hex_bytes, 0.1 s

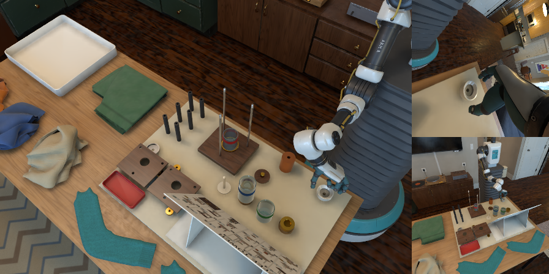R 385 1132 552, -6 95 -32, 99 0 -17, 75, tips 15 2 125, 24 92 126, 6 92 126, -10 40 66, -22 39 60. Base. Camera 1199, -3 83 56, 100 3 0

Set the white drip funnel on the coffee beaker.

7F98027FD7EF7E67F4371800800800800800800800800800800800800800800800800800800
